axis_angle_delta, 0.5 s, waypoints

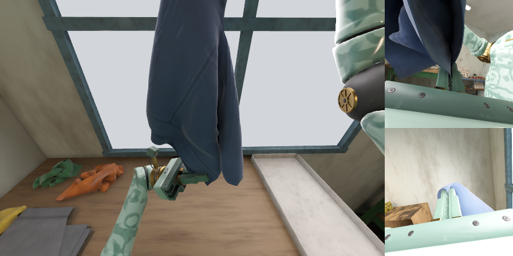R 469 -38 1624, -16 96 21, 99 17 0, 3. L 390 -29 1119, -29 -86 42, -95 31 0, 4. Base. Head 0 32. Camera 153 0 1404, 85 0 -53, 0 -100 0

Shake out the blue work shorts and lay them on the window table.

right position: 0.0 0.0 -0.1; rotation: 0.66 0.30 0.69 0.2; gripper: 0.0
left position: -0.1 0.0 2.6; gripper: 0.6
base: 0.0 0.0 0.0
